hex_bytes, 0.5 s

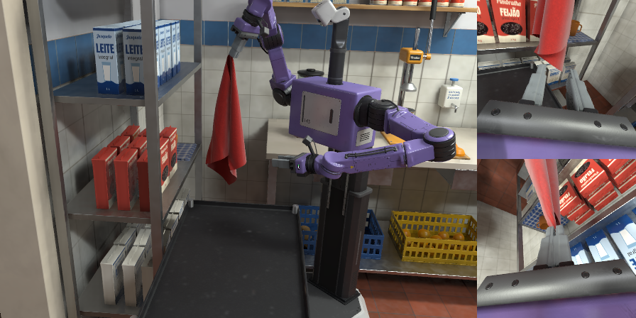R -10 193 1586, -41 89 19, -65 -14 -75, 2. L 159 556 1477, -80 17 57, 58 0 81, 33. Camera 1651, 1 35 94, 100 -3 0

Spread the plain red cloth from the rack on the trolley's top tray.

7E57B081198EA32B7FF44800800800800800800A53
